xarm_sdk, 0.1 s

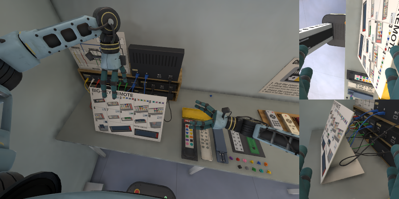R 475 -162 1035, 27 95 -17, 96 -28 0, 112, tips 19 -66 131, 19 66 131, -19 67 131, -19 -66 131. L 449 196 1201, -28 -1 -96, 96 1 -28, 112, tips 19 64 131, 19 -64 131, -19 -64 131, -19 64 131. Base. Head 9 52. Camera 129 11 1553, 61 9 -79, 15 -99 0
right.set_servo_cartesian([474.9, -162.2, 1034.7, -180.0, -80.2, 73.8])
right.set_gripper_position(850)
right.move_thumb(18.6, -65.8, 131.3)
right.move_index(18.6, 65.8, 131.1)
right.move_middle(-18.6, 66.6, 131.4)
right.move_ring(-18.6, -65.9, 131.0)
left.set_servo_cartesian([448.9, 196.2, 1201.4, -163.7, 0.2, 90.5])
left.set_gripper_position(850)
left.move_thumb(18.8, 64.4, 131.4)
left.move_index(18.6, -64.5, 131.1)
left.move_middle(-18.6, -64.5, 131.0)
left.move_ring(-18.6, 64.5, 131.4)
base.move(0.0, 0.0, 0.0)
head.move(8.6, 51.6)

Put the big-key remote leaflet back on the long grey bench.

right.set_servo_cartesian([474.9, -162.2, 1034.8, -180.4, -80.2, 74.2])
right.move_index(18.6, 65.7, 131.2)
right.move_ring(-18.6, -65.8, 131.1)
left.set_servo_cartesian([434.7, 197.5, 1207.0, -163.2, 0.2, 90.5])
left.move_thumb(18.8, 65.8, 131.4)
left.move_index(18.6, -66.2, 131.2)
left.move_middle(-18.6, -66.2, 131.0)
left.move_ring(-18.6, 66.2, 131.4)
base.move(0.1, 0.0, 0.0)
